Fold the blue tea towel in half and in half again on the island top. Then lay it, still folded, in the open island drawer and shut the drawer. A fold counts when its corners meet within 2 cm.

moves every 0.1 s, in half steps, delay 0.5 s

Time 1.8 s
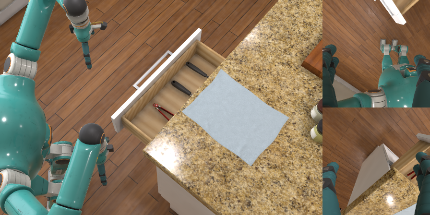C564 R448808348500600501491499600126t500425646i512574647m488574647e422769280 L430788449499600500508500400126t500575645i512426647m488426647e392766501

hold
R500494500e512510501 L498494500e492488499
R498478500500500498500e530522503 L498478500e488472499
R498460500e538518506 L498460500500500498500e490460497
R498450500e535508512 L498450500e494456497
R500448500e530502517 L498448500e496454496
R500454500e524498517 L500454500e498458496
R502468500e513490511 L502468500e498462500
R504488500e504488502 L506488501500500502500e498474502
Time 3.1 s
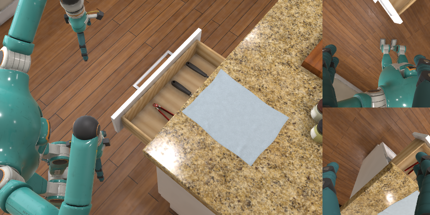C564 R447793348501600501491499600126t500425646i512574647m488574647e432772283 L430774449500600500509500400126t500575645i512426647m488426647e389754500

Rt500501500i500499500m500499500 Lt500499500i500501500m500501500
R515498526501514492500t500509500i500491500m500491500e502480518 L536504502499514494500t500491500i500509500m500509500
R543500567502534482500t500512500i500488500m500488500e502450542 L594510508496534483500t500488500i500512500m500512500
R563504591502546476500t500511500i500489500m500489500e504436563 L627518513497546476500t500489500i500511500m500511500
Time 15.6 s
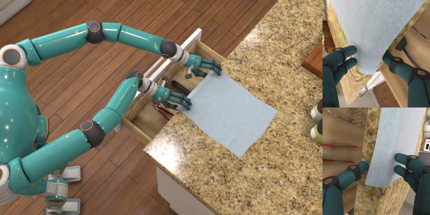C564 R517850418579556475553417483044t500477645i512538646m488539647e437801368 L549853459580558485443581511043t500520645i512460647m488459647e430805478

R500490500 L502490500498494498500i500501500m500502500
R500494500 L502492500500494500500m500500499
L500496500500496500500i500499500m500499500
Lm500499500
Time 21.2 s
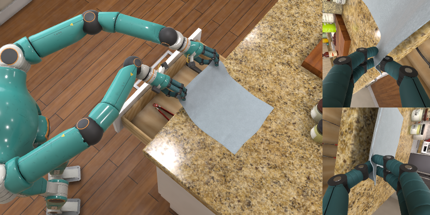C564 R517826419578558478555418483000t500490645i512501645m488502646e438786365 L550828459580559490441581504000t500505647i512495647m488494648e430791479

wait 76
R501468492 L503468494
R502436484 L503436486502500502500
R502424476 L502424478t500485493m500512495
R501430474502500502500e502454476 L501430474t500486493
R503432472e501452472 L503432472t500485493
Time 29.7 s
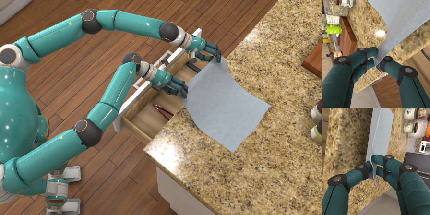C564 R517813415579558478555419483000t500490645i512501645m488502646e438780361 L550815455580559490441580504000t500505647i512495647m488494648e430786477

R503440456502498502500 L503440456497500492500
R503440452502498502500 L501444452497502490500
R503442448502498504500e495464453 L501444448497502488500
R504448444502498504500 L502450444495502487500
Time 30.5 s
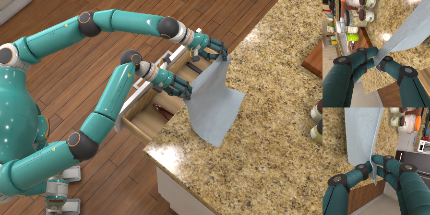C564 R519785398577561481558421483000t500490645i512501645m488502646e439764346 L551788439583554488446584502000t500505647i512495647m488494648e432774464

R495464431503496506500 L493466435494502495500
R489468429503496506500 L487470430494504495500e499478468
R485472428503496508500e487486434 L485476430
R483480430503498506500e485488434 L481482432496502498500
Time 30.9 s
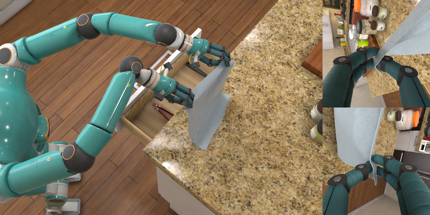C564 R519775386575564484561423482000t500490645i512501645m488502646e438758334 L552778426587547486453588500000t500505647i512495647m488494648e433770459

R479488431e483494432 L477488433498502500500
R471498433e482502426 L471498433501500508500
R462500436500500502500e479504427 L462498436503500514500
R456508461e481500446 L458504461504500521500
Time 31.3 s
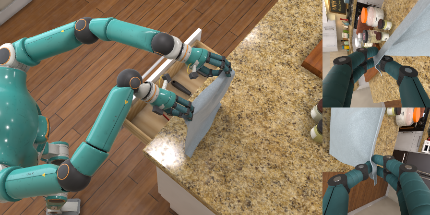C564 R517768371573568488565426482000t500490645i512501645m488502646e437755321 L550771411589543482456590498000t500505647i512495647m488494648e433767451

R456522497 L458518498505500525500
R457536530 L461534528505500527500t500485492
R457554542 L461554544505500527500t500482491i500511495m500514494
R457558542 L459558544504500519500t500480489i500513494m500516492
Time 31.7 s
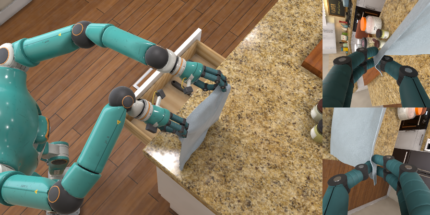C564 R512765356572569490567428482000t500490645i512501645m488502646e433753305 L544768396587546482453588498000t500505647i512495647m488494648e432763444

R456556538 L458558540503500510500t500478488i500514493m500517492
R456554538 L456558540t500477486i500516492m500519490
R456554536e507504511 L456558538t500475485i500517491m500521490
R460554532e507504513 L460556536500502502500
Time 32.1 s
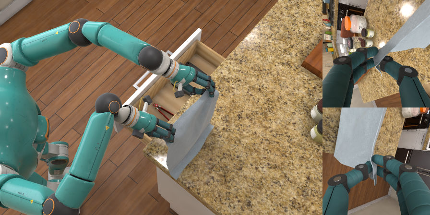C564 R502771356571569490567428482000t500490645i512501645m488502646e431754297 L535774397577561484438579501000t500505647i512495647m488494648e430760444

R463552530e509506515 L462552532i500517491
R467546527502504500500 L467546529498502502500
R469538527504510500500 L471540525496502502500
R471532525506518501500 L473534523494504503500
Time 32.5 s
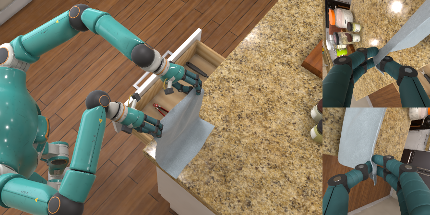C564 R492784365571569489567428482000t500490645i512501645m488502646e433757299 L525786405574566485434575502000t500504647i512496646m488494648e428761461

R473530523506526499500 L473532523490506503500t500477487i500515493m500518491
R478530522506532499500e509494553 L476530522488508503500t500480489i500513494m500516492
R480530520508536499500e500482556 L480528520488508503500t500482490i500511495m500515493
R482526516508534497500e494478554 L484526516488508503500t500483491i500510495m500513493
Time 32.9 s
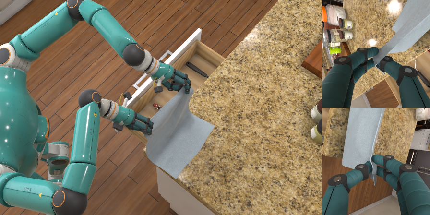C564 R485794371571569488566428480000t500490645i512501645m488502646e435758303 L517797412573566484433574502000t500504647i512496646m488494648e424764474

R484526514509532495500e493480550 L487528513488506503500t500486493i500508497m500511495
R489530513506530497500e491482547 L487532511490506503500
R491530511506528497500e491486545 L491528511490506503500
R493528509506528497500e498498540 L493530509489508505500
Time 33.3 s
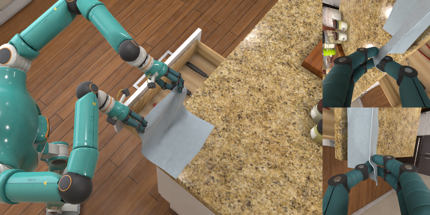C564 R479801376568570477560429463000t500490645i512501645m488502646e438758313 L512804417571566475432573499000t500504647i512496646m488494648e420768484

R493524507506526497500 L495526508492508503500
R498518502504516498500 L498516504496504502500
R500506500 L498506502
hold
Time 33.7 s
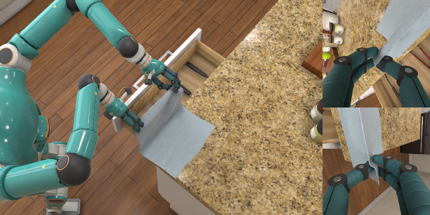C564 R476808379563569465547430446000t500490645i512501645m488502646e437754324 L509810419569565467431572497000t500504647i512496646m488493648e417772491

R498500500
hold
hold
hold
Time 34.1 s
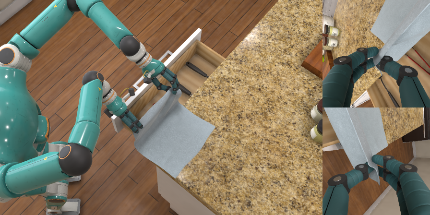C564 R475812380559569458536431437000t500490645i512501645m488502646e437754331 L508815420566564461429570496000t500504647i512496647m488493648e415775494

hold
hold
hold
hold
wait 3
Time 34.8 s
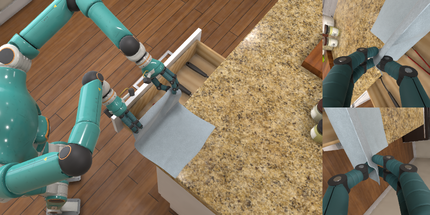C564 R475812380559570459537432437000t500490645i512501645m488502646e437755331 L508815420566564461429570496000t500504647i512496647m488493648e415775495

hold
hold
hold
hold
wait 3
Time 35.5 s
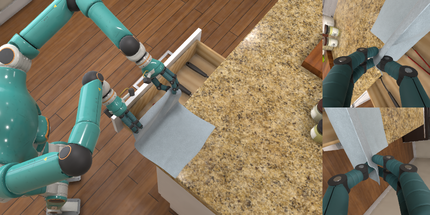C564 R475812380559570459537432437000t500490645i512501645m488502646e437755331 L508815420566564461429570496000t500504647i512496647m488493648e415775495

hold
hold
hold
hold
hold
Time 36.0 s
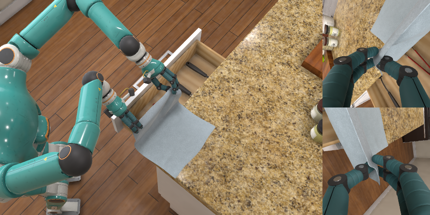C564 R475812380559570459537432437000t500490645i512501645m488502646e437755331 L508815420566564461429570496000t500504647i512496647m488493648e415775495

hold
R530506479496486504500 L530506479506498499500
R561514458493474509500 L558514460514496497500
R570522447493470511500 L567522451516496498500
R563524452493468509500 L561524456516496498500
R556530462491468507500 L554530465516494498500t500485492i500509496m500513494
R554538465491468509500e503520450 L551538469516494498500t500483491i500511495m500515493
R552550465491468509500 L549550469516496498500t500486493i500508496m500512495
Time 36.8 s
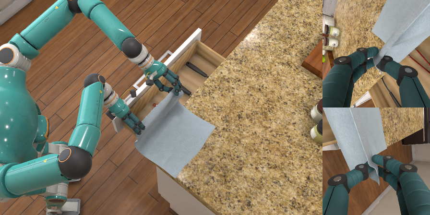C564 R479813377560570461542431441000t500490645i512501645m488502646e437755329 L512816418567565463429571498000t500504647i512496647m488493648e417775492

R548554467491470507500 L547554471516496500500
R539554472493478505500 L539552476512498499500
R531546477498486504500 L532546481506498499500
R524542482 L526542485
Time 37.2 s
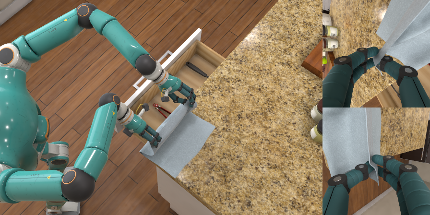C564 R493819368563572471559431458000t500490645i512501645m488502646e439760315 L525822409568568474430571504000t500504647i512496647m488493648e429777476

R520536484 L522536486
R514532485e504512498 L517528490
R509526489t500519490m500483491 L511524491
Rt500512494i500495496m500492495 L506514497t500494496i500502498m500505497
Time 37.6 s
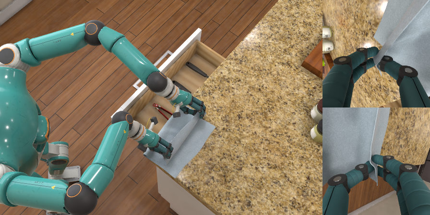C564 R503830361564574479569433474000t500490645i512501645m488502646e441766306 L534833403569571482430571510000t500504647i512496646m488493648e436783461

R500506498t500497499i500510500m500508499 Lt500509498i500490500m500493498
Rt500487501i500518501m500516500 Lt500517499i500482501m500485499
Rt500484502i500521502m500519501 Lt500519499i500482500m500484499
Rm500516501 Lt500519500i500488500m500489500
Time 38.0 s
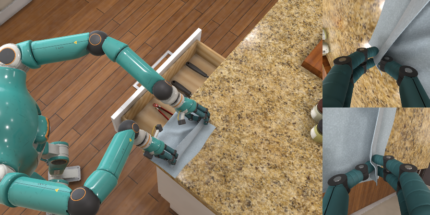C564 R507838358564574481570433475000t500490645i512501645m488502646e442770304 L538841400569571483430571510000t500504647i512496646m488493648e438789454

Rt500490501i500507500 Lt500517501i500495500
Rt500491502i500502500m500504500 L500508498t500516502
Rt500490502m500501500 Lt500515503
R500502500t500490502 L498510498t500515504
